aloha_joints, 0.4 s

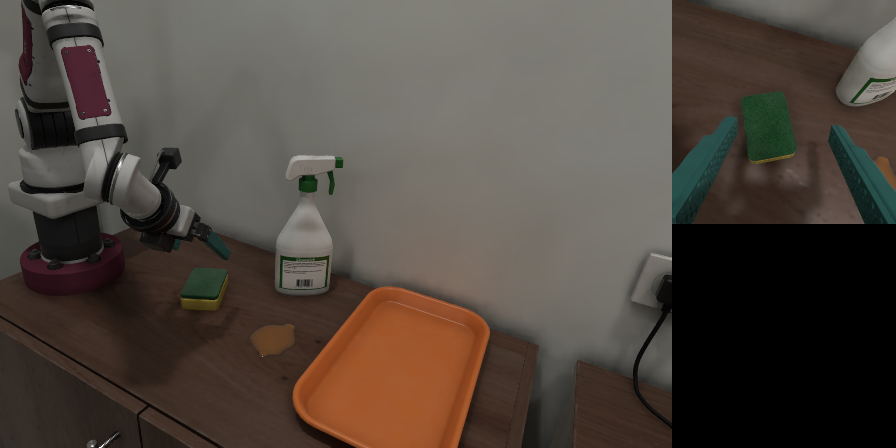R joints 22 32 118 18 77 5, 285 37 127, -16 68 -72, 97 24 1, 80. Camera 765 -445 487, -40 82 -42, 88 47 8
[0.377, 0.554, 2.068, 0.308, 1.338, 0.079, 1.00]

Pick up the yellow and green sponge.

[0.251, 0.648, 2.035, 0.236, 1.273, 0.022, 1.00]
